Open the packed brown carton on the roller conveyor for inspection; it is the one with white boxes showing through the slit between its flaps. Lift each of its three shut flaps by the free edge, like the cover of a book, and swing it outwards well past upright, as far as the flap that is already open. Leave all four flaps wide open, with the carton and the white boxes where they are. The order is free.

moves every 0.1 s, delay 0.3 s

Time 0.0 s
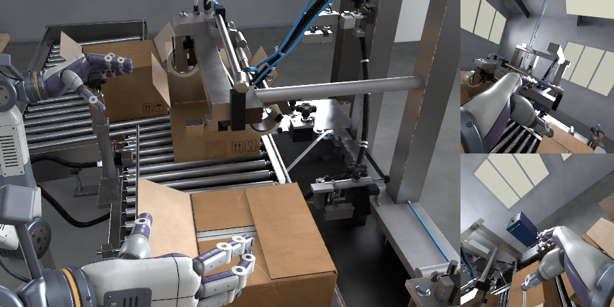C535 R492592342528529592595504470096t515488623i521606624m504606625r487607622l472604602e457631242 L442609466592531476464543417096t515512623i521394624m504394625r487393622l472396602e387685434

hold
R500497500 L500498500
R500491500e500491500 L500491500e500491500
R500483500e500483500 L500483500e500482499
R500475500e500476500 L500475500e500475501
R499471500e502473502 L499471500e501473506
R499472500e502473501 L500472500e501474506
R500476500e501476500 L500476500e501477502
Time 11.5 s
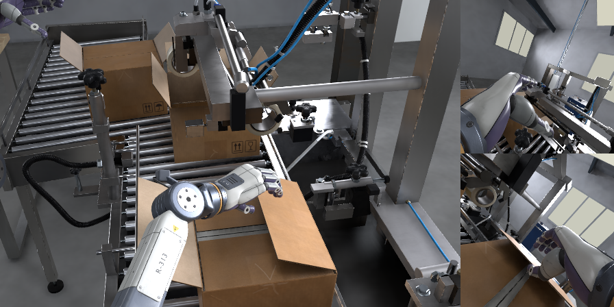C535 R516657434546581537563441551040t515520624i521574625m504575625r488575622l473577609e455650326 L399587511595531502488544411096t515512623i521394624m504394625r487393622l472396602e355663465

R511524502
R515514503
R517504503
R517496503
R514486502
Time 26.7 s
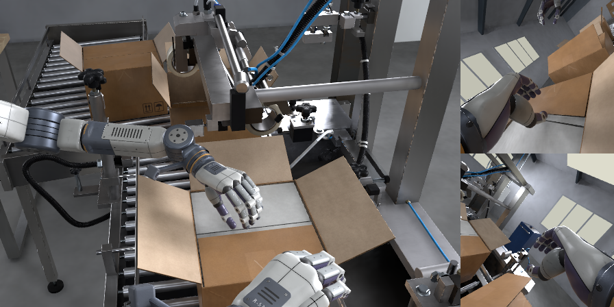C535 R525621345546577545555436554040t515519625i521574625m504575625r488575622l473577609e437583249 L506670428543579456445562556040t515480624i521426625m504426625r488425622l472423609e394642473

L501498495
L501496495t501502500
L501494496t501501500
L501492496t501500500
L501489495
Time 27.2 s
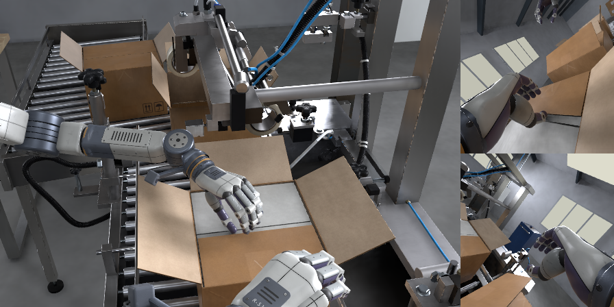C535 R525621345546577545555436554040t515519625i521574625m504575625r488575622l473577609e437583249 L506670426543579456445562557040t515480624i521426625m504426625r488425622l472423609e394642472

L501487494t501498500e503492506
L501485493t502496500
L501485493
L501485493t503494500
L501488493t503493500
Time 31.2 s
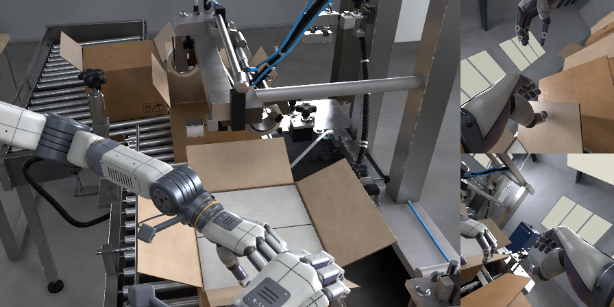C535 R525621344546577544555436554040t515519625i521574625m504575625r488575622l473577609e437583249 L516655373548579462438561549040t515480624i521426625m504426625r488425622l472423609e413636452

hold
hold
Rt500489500i500512500m500511500r500511500l500511500 L497489507t500512500i500488500m500488500r500488500l500489500
Rt500477500i500523500m500518501r500518501l500519497 L494476514500499499500t500524500i500476500m500481501r500482501l500480496
Rt500471499i500529499m500525501r500524500l500522494 L490463523t500530499i500473500m500473501r500472500l500478494
Rt500478498m500522499r500519499 L486459527500499499500m500479500l500485494
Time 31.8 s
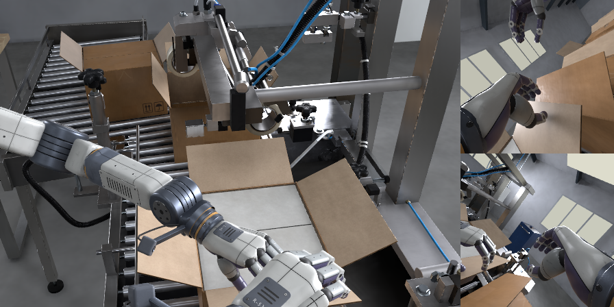C535 R525621345546577545555436554041t515519625i521575625m504575625r488575622l473577609e437583249 L515657372548579462437561548041t515481624i521425625m504426625r488424622l472423610e412637452

Rl500508496 L482457531500498499500m500486499r500487499l500491496
Rr500508499 L478459533499498499500i500496499
L474464534499497499500l500498499
Rm500501500 L472465535499497499500
L470467535499497499500
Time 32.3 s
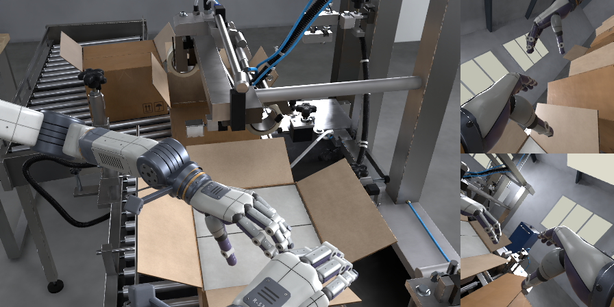C535 R525621345546577545555436554096t515489623i521605624m504605625r487603622l473601603e437583249 L509639384551578464437562546096t515512623i521397625m504395626r487394622l472397603e407635465

L472470534499498499500
L477476528499498500500
L484483520
L491491510500499500500
hold
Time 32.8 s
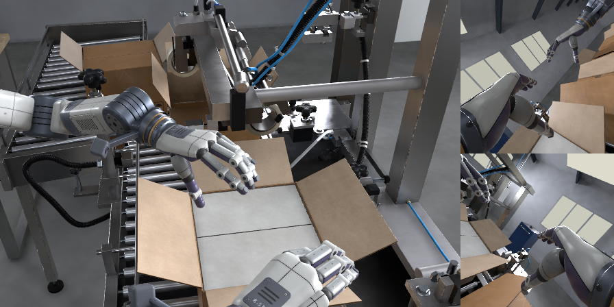C535 R525621345546577545555436554096t515488623i521605624m504606625r487607621l473602603e437583249 L495622401554576465436565542096t515513623i521394624m504394625r487394622l472396602e396633480

hold
hold
hold
hold
hold
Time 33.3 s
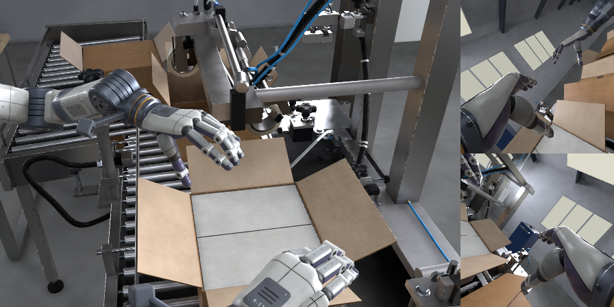C535 R525621344546577545555436554096t515488623i521605624m504606625r487607621l473602603e437583249 L492619405555576465436565541096t515513623i521394624m504394625r487394622l472396602e394632482

hold
hold
hold
hold
hold
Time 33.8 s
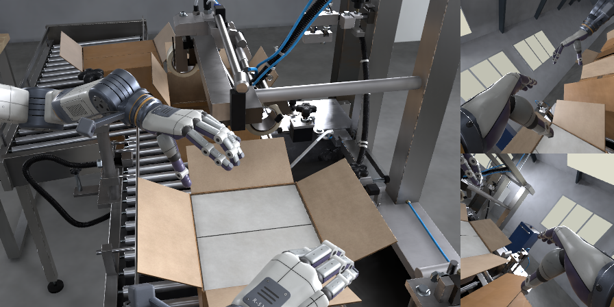C535 R525621345546577545555436554096t515488623i521605624m504606625r487607621l473602603e437583249 L492619405554576465436565541096t515513623i521394624m504394625r487394622l472396602e394632482

hold
hold
hold
hold
hold
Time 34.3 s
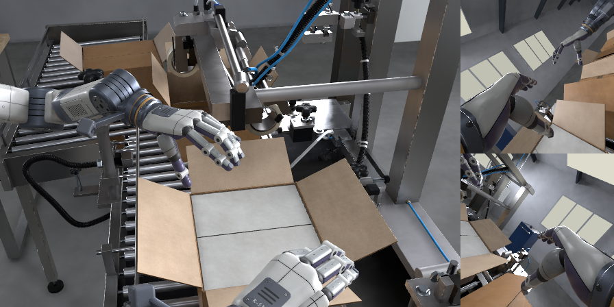C535 R525621345546577545555436554096t515488623i521605624m504606625r487607621l473602603e437583249 L492619405554576465436565541096t515513623i521394624m504394625r487394622l472396602e394632482

done
